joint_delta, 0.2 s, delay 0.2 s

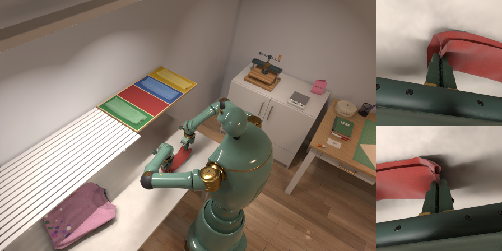R joints 83 33 -99 106 99 -85 100, 433 -105 842, 0 10 -99, 0 -99 -10, 3. L joints 83 35 -100 107 97 -84 99, 437 116 842, 3 -10 -99, 0 -99 10, 3. Torso joints 319. Base. Camera -207 962 2302, 37 -61 -70, -81 -58 8

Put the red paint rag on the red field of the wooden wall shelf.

R506502501503509495501502 L507502501505509494503501 B500500500
